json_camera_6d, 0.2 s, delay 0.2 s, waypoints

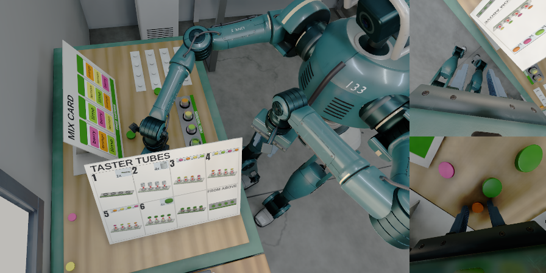R -171 81 1004, -9 50 86, 35 -79 50, 41. L 171 31 812, -9 50 86, -76 -60 26, 42. Base. Camera 945, 9 -50 -86
{"right": {"position": [-0.171, 0.081, 1.004], "rotation": [-0.931, -0.350, 0.104, 0.354, -0.793, 0.495], "gripper": 0.041}, "left": {"position": [0.171, 0.031, 0.812], "rotation": [-0.646, 0.629, -0.432, -0.757, -0.597, 0.265], "gripper": 0.042}, "base": [0.000, 0.000, 0.000]}

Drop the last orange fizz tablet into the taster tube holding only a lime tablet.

{"right": {"position": [-0.171, 0.082, 1.004], "rotation": [-0.931, -0.350, 0.104, 0.354, -0.794, 0.495], "gripper": 0.019}, "left": {"position": [0.171, 0.031, 0.812], "rotation": [-0.647, 0.629, -0.432, -0.757, -0.597, 0.265], "gripper": 0.042}, "base": [0.000, 0.000, 0.000]}
